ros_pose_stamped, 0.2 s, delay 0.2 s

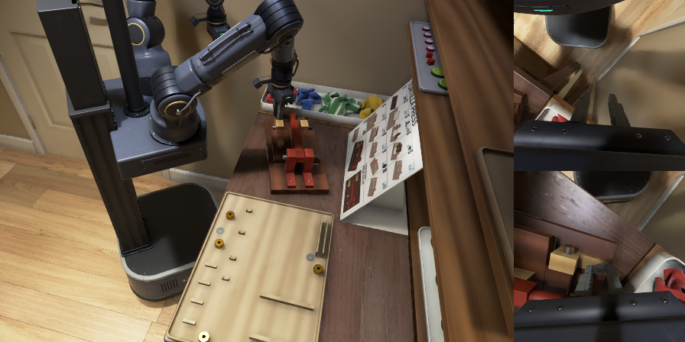R 441 -106 822, 0 0 -100, -2 100 0, 20. L 316 179 938, 0 0 -100, 0 100 0, 30. Base. Camera -89 -1067 1601, 31 65 -70, 92 -40 3
right_pose: {position: {x: 0.4406, y: -0.1063, z: 0.8217}, orientation: {x: -0.011, y: 1.000, z: 0.001, w: 0.001}}
right_gripper: {position: 0.0204}
left_pose: {position: {x: 0.3156, y: 0.1785, z: 0.9377}, orientation: {x: 0.000, y: 1.000, z: 0.001, w: 0.001}}
left_gripper: {position: 0.0300}
base: {forward: 0.0000, left: 0.0000, turn_left: 0.000}

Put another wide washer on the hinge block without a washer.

right_pose: {position: {x: 0.4407, y: -0.1072, z: 0.8114}, orientation: {x: -0.011, y: 1.000, z: 0.001, w: 0.001}}
right_gripper: {position: 0.0004}
left_pose: {position: {x: 0.3157, y: 0.1788, z: 0.9376}, orientation: {x: 0.000, y: 1.000, z: 0.001, w: 0.001}}
base: {forward: 0.0000, left: 0.0001, turn_left: 0.000}
